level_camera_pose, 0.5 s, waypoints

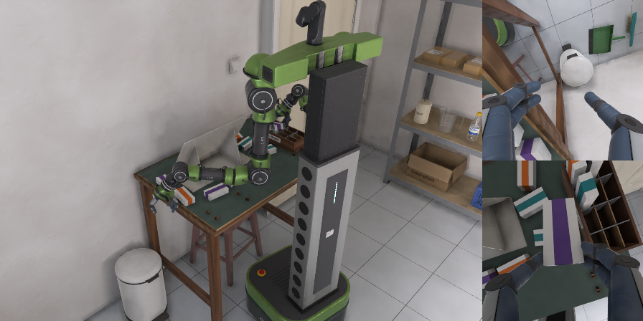R 192 1173 2108, -18 94 29, 87 1 50, 49, tips 0 -32 144, 12 34 147, -12 34 147. L -363 1339 1610, -12 98 13, -94 -7 -34, 65, tips 0 42 146, 12 -40 146, -12 -40 147. Base. Camera 2168, 0 55 83, 100 0 0
R548793777482594529587501550049t500500500i500500500m500500500 L409835652488598513406493466065t500500500i500500500m500500500 B500500500

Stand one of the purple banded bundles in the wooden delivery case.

R553786802495600501598505482035t500526491i500476494m500476494 L409835652489599512406493466066 B500499500
